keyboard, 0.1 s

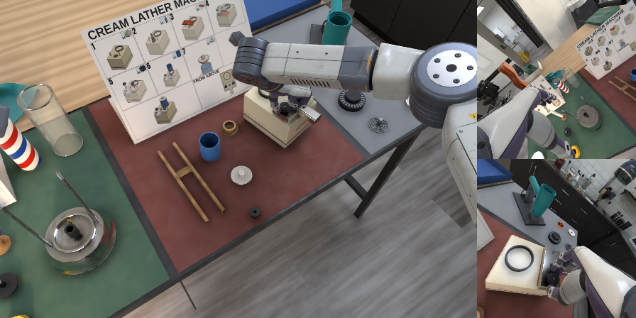R 113 661 577, 0 100 0, 88 0 47, 27, tips 15 25 124, 24 67 125, 6 67 125, -10 40 61, -21 40 55. L -310 385 201, 0 100 0, 54 0 -84, 96, tips 15 12 123, 21 -106 124, 4 -106 125, -13 -107 122, -28 -104 102. Camera 794, 0 84 54, 100 0 0

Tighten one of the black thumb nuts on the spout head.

R> r1 index 0 1 -1 ring 0 0 1 little 0 -1 1
